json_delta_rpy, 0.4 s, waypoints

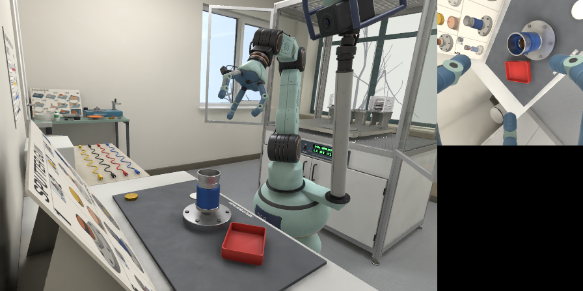R 349 121 299, 60 19 -77, -80 9 -60, 96, tips 0 -56 147, 48 28 147, -48 28 147. Base. Camera 811 653 351, -59 -77 -23, -80 60 5

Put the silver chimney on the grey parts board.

{"arm": {"position": {"x": 78.1, "y": 25.8, "z": -52.0}, "rotation": {"roll": -3.7, "pitch": 21.8, "yaw": -11.8}, "thumb": {"thumb_x": 0.0, "thumb_y": -0.2, "thumb_z": -0.6}, "index": {"index_x": 0.5, "index_y": 0.0, "index_z": -0.3}, "middle": {"middle_x": -0.5, "middle_y": 0.0, "middle_z": -0.3}}, "base": {"forward": 0.2, "left": -0.1, "turn_left": 0.0}}
